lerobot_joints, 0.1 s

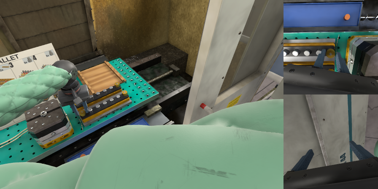R joints -28 53 -54 113 -69 -50 16, 240 -275 725, 81 8 -58, -57 -10 -81, 110. L joints 66 63 -88 107 74 -75 -143, 690 390 1018, 0 0 -100, 16 99 0, 32. Torso joints 931. Base. Camera 135 370 1568, 64 -32 -70, -49 -87 -4
{"right_j1.pos": -28.3, "right_j2.pos": 52.6, "right_j3.pos": -54.3, "right_j4.pos": 113.0, "right_j5.pos": -68.7, "right_j6.pos": -50.4, "right_j7.pos": 16.3, "right_grip.pos": 100, "left_j1.pos": 65.9, "left_j2.pos": 63.0, "left_j3.pos": -87.6, "left_j4.pos": 106.8, "left_j5.pos": 73.7, "left_j6.pos": -75.1, "left_j7.pos": -143.5, "left_grip.pos": 29, "t1.pos": 930.7, "forward.pos": 0.0, "left.pos": 0.0, "turn_left.pos": 0.0}

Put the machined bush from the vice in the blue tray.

{"right_j1.pos": -28.3, "right_j2.pos": 52.6, "right_j3.pos": -54.3, "right_j4.pos": 113.0, "right_j5.pos": -68.7, "right_j6.pos": -50.4, "right_j7.pos": 16.3, "right_grip.pos": 100, "left_j1.pos": 66.5, "left_j2.pos": 63.2, "left_j3.pos": -87.8, "left_j4.pos": 107.0, "left_j5.pos": 74.1, "left_j6.pos": -75.4, "left_j7.pos": -143.0, "left_grip.pos": 29, "t1.pos": 930.8, "forward.pos": 0.0, "left.pos": 0.0, "turn_left.pos": 0.0}
